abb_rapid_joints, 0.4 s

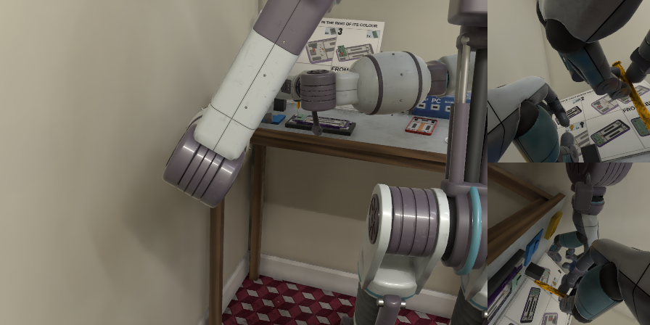R joints 70 0 -107 104 -34 -89 9, 525 297 939, 96 -26 -11, 26 97 0, 1, tips 22 46 153, 34 67 155, 10 67 154. L joints -2 26 10 103 -10 22 53, 617 390 901, 88 -31 -36, -41 -11 -91, 3, tips 24 -41 133, 27 -75 135, 9 -54 93. Torso joints 527. Base. Camera -870 237 1254, 92 13 -37, 16 -99 3
T_ROB_R: MoveAbsJ [69.6,-0.1,-106.8,103.6,-34.2,-88.6,8.8], vmax, fine, tool0;
T_ROB_R: g_MoveTo 0.7;
T_ROB_R: Set_thumb [22.3,45.6,153.0];
T_ROB_R: Set_index [34.3,66.8,154.9];
T_ROB_R: Set_middle [9.7,66.8,153.9];
T_ROB_L: MoveAbsJ [-1.8,25.8,9.7,102.6,-10.4,21.9,52.6], vmax, fine, tool0;
T_ROB_L: g_MoveTo 2.7;
T_ROB_L: Set_thumb [24.0,-41.4,132.9];
T_ROB_L: Set_index [26.8,-74.6,134.9];
T_ROB_L: Set_middle [8.6,-54.3,92.6];
Set_torso [526.6];
Set_base [0.0,0.0,0.0];

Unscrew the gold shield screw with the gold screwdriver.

T_ROB_R: MoveAbsJ [63.6,-0.2,-109.3,98.7,-33.4,-85.4,14.1], vmax, fine, tool0;
T_ROB_R: g_MoveTo 0.0;
T_ROB_R: Set_thumb [25.5,64.7,146.5];
T_ROB_R: Set_index [32.0,57.4,151.4];
T_ROB_R: Set_middle [8.4,58.2,149.8];
T_ROB_L: MoveAbsJ [-4.8,24.6,7.7,95.9,-11.6,24.7,51.9], vmax, fine, tool0;
T_ROB_L: g_MoveTo 3.1;
T_ROB_L: Set_thumb [24.0,-41.5,132.4];
T_ROB_L: Set_index [26.7,-75.1,135.0];
T_ROB_L: Set_middle [8.6,-54.4,92.0];
Set_torso [560.6];
